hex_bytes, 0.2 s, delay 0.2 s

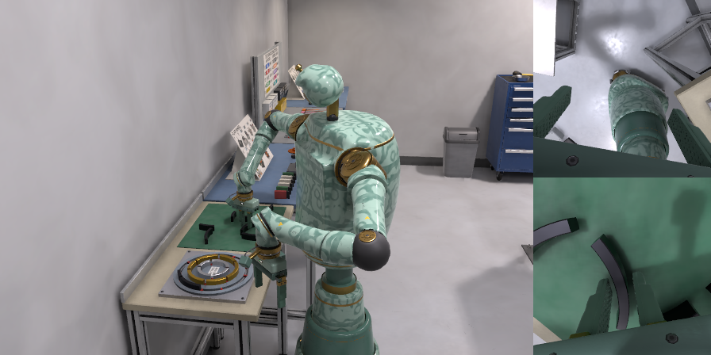R -113 925 1908, 0 100 0, -84 0 55, 25. L -14 781 1179, 0 100 0, -52 0 86, 110. Base. Camera 1804, -1 35 94, 100 3 0

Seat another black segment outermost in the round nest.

800800800800800800FF8800800800800800800000800800800
